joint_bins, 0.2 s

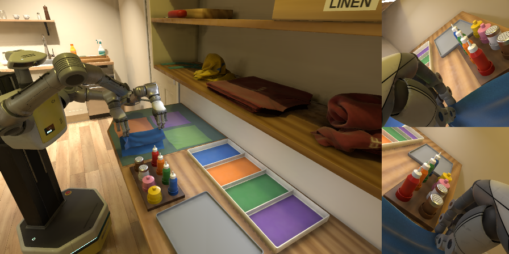R joints 126 25 -110 98 -84 96 -36, 532 -35 143, 11 -17 -98, 51 -83 21, 0, tips 18 47 132, 25 61 134, 6 58 134, -11 47 60. L joints 61 42 -37 103 74 -67 4, 703 65 143, 11 -17 -98, -51 83 -20, 0, tips 18 -47 132, 25 -61 135, 6 -56 134, -11 -47 60. Torso joints 579. Base. Camera 902 -1002 699, -2 89 -46, 100 3 2

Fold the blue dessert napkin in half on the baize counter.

127 123 130 126 131 128 131 0 128 128 128 128 128 128 128 128 128 128 128 128 124 132 130 132 130 128 127 0 128 128 128 128 128 128 128 128 128 128 128 128 128 128 128 128
